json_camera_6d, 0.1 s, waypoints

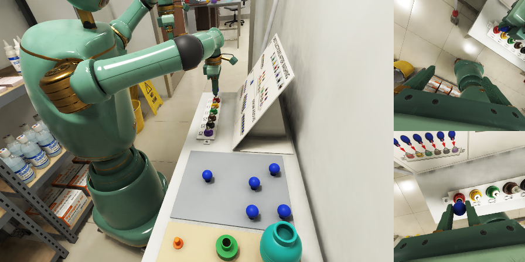R 84 -185 916, 12 79 61, -19 62 -77, 28. L -110 -392 925, 11 79 61, 10 60 -79, 110. Camera 489, -11 -79 -61
{"right": {"position": [0.084, -0.185, 0.916], "rotation": [0.975, 0.021, -0.219, -0.185, 0.617, -0.765], "gripper": 0.028}, "left": {"position": [-0.110, -0.392, 0.925], "rotation": [0.989, -0.149, 0.017, 0.104, 0.598, -0.795], "gripper": 0.110}}

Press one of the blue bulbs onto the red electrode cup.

{"right": {"position": [0.085, -0.180, 0.921], "rotation": [0.973, 0.030, -0.229, -0.198, 0.615, -0.763], "gripper": 0.017}, "left": {"position": [-0.110, -0.393, 0.925], "rotation": [0.989, -0.149, 0.017, 0.104, 0.598, -0.795], "gripper": 0.110}}
